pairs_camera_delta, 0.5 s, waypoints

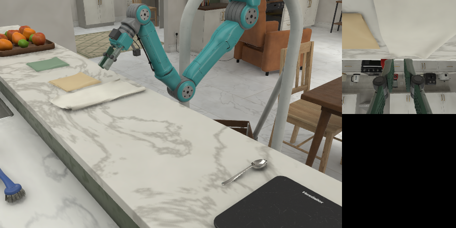R -243 -182 1148, -52 84 -15, 71 33 -62, 16. Camera 1479, 0 -90 -44

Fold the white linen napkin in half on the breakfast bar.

position x=+49 y=+19 z=+58 rotation rx=-1.8 ry=+9.1 rz=+3.8
